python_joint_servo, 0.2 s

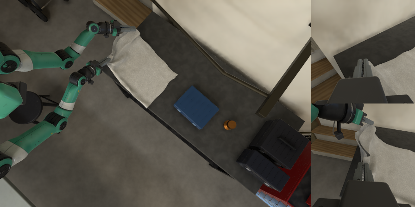R joints -61 32 72 -7 -49 8, 326 333 126, 48 67 -57, 81 -58 0, 3. L joints 45 23 80 38 -51 -42, 488 520 129, 87 20 -44, 22 -98 0, 3. Torso joints 328. Base. Camera 587 -144 1139, 0 19 -98, 100 -6 -1
right.servo_j([-1.057, 0.559, 1.253, -0.118, -0.850, 0.141])
right.gripper.move(0.003)
left.servo_j([0.779, 0.408, 1.401, 0.659, -0.883, -0.728])
left.gripper.move(0.003)
torso.move(0.328)
base.move(0.000, 0.000, 0.000)

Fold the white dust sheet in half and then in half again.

right.servo_j([-1.057, 0.558, 1.285, -0.123, -0.876, 0.146])
right.gripper.move(0.000)
left.servo_j([0.783, 0.403, 1.418, 0.684, -0.881, -0.744])
left.gripper.move(0.000)
